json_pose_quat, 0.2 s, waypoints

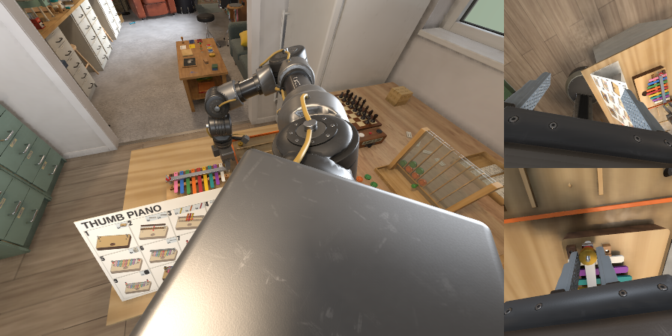R 386 -493 870, 0 1 -100, -72 69 0, 26. L 624 109 1279, 0 0 -100, 0 -100 0, 110. Head -66 52. Camera 80 -68 1497, 25 -56 -79, -91 -41 0
{"right": {"position": [0.386, -0.493, 0.870], "rotation": [0.002, -0.391, 0.921, 0.002], "gripper": 0.026}, "left": {"position": [0.624, 0.109, 1.279], "rotation": [0.000, 1.000, 0.000, 0.000], "gripper": 0.110}, "head": [-1.153, 0.906]}

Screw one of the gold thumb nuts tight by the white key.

{"right": {"position": [0.386, -0.495, 0.867], "rotation": [0.002, -0.309, 0.951, 0.002], "gripper": 0.000}, "left": {"position": [0.624, 0.108, 1.279]}, "head": [-1.151, 0.906]}
